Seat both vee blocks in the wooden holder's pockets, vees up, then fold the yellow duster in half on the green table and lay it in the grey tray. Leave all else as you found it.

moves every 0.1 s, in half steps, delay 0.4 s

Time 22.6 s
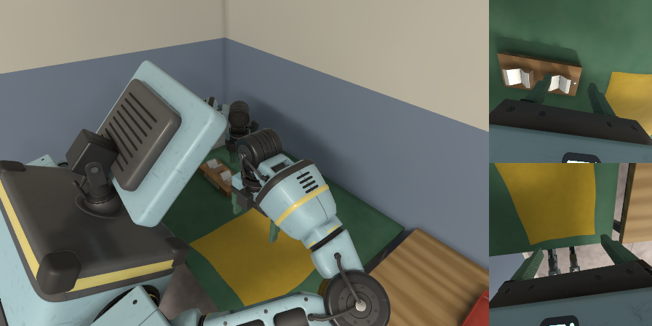C536 R507635371500600500569500427110e544615313 L497665469501600500558500418070e421621462

R506506500500510500497e500492488 L500502490500508500500
R512514498500520500491e499482472 L498502478500518500503
R520524496500534500500e499478460 L497500462500532500500
R528534495500546500493e497478458 L497502448500542500495
R532538497500550500500e497480456 L495504440500546500500
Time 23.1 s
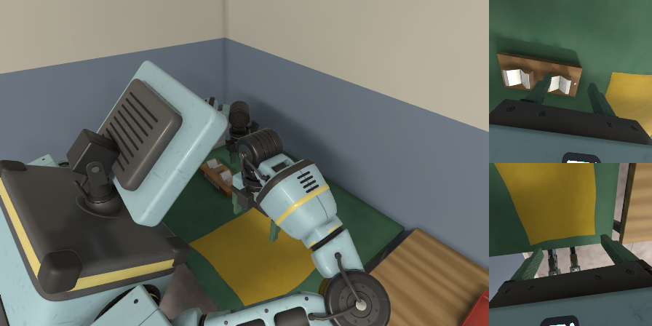C536 R507635371500600500569500427110e544615313 L497665469501600500558500418070e421621462

R532538497500552500493e497488466 L493504440500548502500
R530534497502552500500 L493502444500548502500
R530534497502552500493 L495504444498548500497
R532536495500552500500 L495506444498548500500
R532538495500552500494 L493506446500546500500
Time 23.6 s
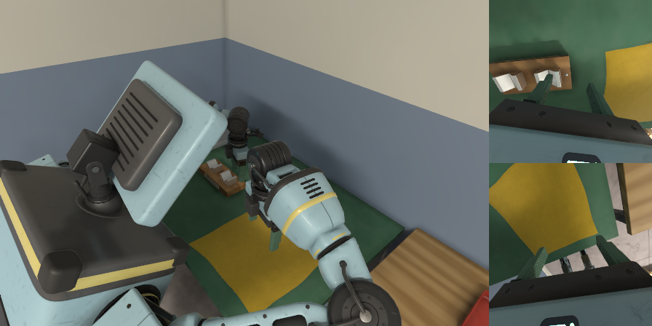C536 R514643370500600499540499408094e544610303 L496666457501600500529500404065e420621463

R532536495500552500500 L491506444500546500500
R532534497500552500493e502508484 L493506442500548500496e512498496
R532532497500552500500 L497504444500548502500e514496490
R532534495500552498493 L499502444500548502500e518502488
R530536495500552498500 L497504444500546500500e520504488
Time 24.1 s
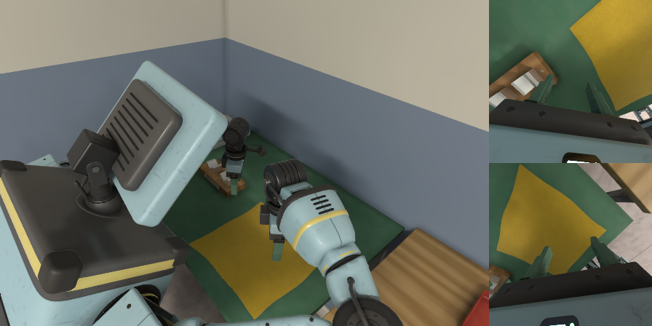C536 R523654369500600500485500401074e545614296 L494667440500600500479500402062e421623462

R530536495500550500496 L497506448500544500500e514500490
R526544495500542500500 L495518456500540500500
R520552496500534500500 L497530464500532500503
R510552498500518500500 L498538480498516500500
R502540500502506500500 L500532492500506500495
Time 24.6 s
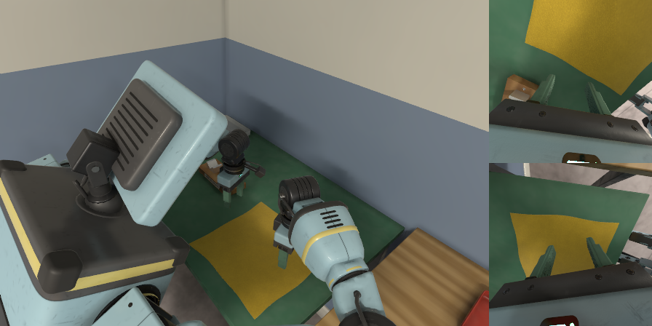C536 R532664368500600500439500421056e545617293 L493669425500600500438500422058e426623459

R498522500 L498522498
hold
hold
hold
hold
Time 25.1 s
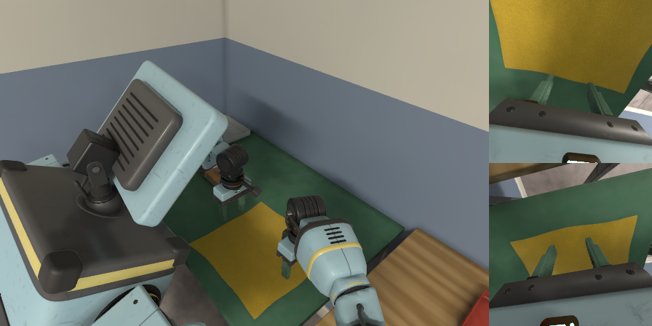C536 R535675368500600500424500435056e546622291 L493676418500600500424500435059e427627458

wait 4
L502500502
hold
hold
hold
R502512500 L500510502
R504526498 L500520502
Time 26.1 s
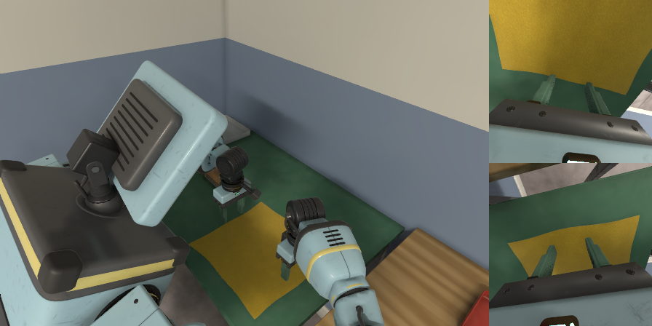C536 R535676368500600500424500435056e546622291 L493677418500600501424500435056e427627458

R506540498 L500530504
R506546500 L500536502
R504538500 L500534502
R502526500 L500526502
R502516500 L500516500
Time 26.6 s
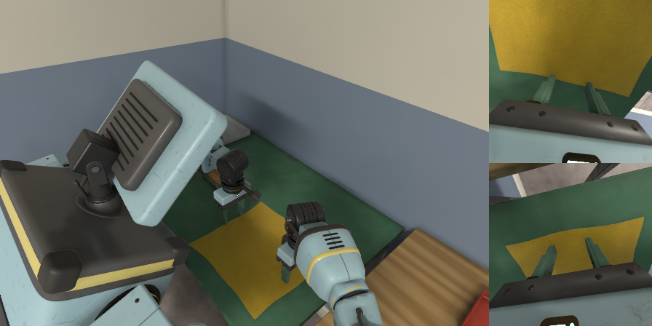C536 R536680367500600500424500435056e546624291 L493680419500600501424500435056e427629459

R502510500 L500508500
R502510500498502500500e500492506 L500504500500502500500
R502510500498504500490e500492502 L500504498498502500490
R502510500500502500490e500502500 L500504498500500500490
R502510500500500500490 L502504500500500500490
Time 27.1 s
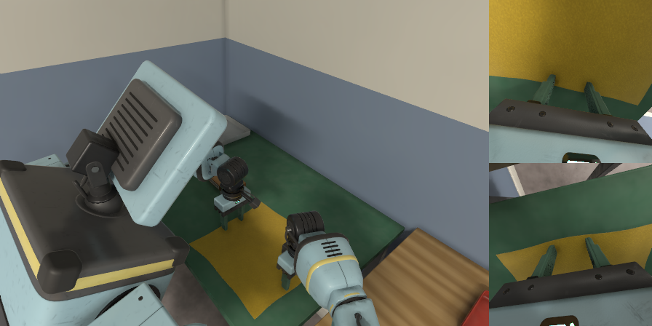C536 R537687367500600501424500435056e546627291 L493686419500600501424501435056e427633459

R502510500500500500490 L502504500500500502490
R502512500500500500490 L502504500500500500490
R502512500500500500490 L500504500500500500490
R502512500500500500490 L500504500500500500490
R502512500500500500490 L502504500500500500490
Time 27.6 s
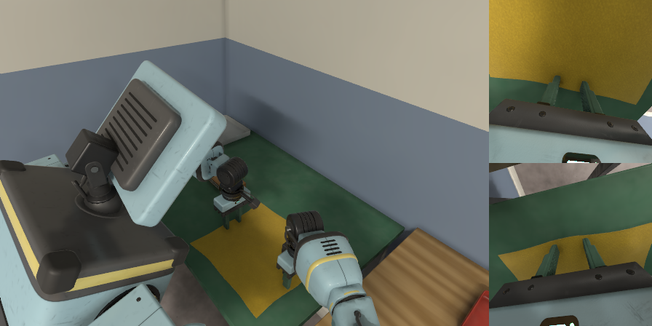C536 R537687368500600500423500436040e546626291 L493686419500600500423500436037e427633459

R502512500500502500490 L502504500500502500490
R502512500500500500490 L502504500500500502491
R502510500500498500490 L500502500500498502495
R502508500500498500494 L500500500
R502504500500500500494 L500496502
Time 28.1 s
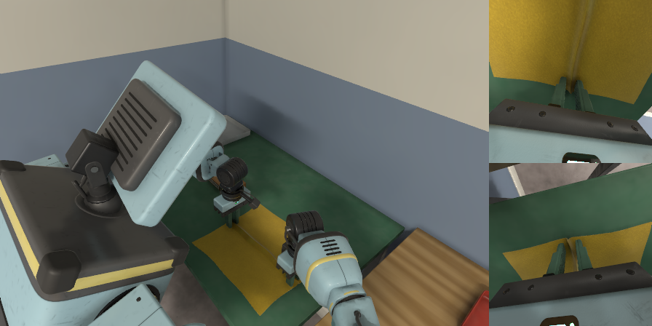C536 R537687368500600500423500436020e546626291 L493686418500600500423500436010e427633459

R502492500 L500484500
R502480502 L500474500e496480502
R500482500 L500480500
R498492500 L498494500
hold
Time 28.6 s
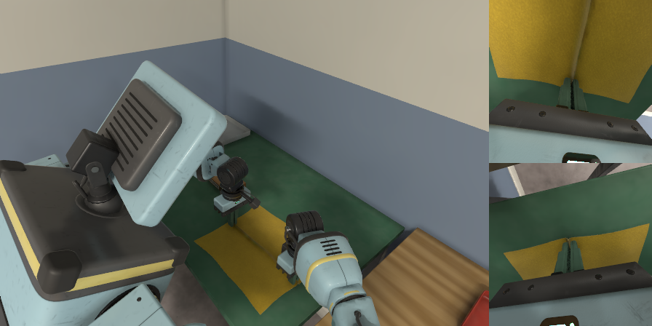C536 R537686368500600500424500436003e546626291 L493685418500600500424500436003e427632459

hold
R500482498 L500482500
R500460496 L498462498
R498432496 L498436496
R494412496 L496416496
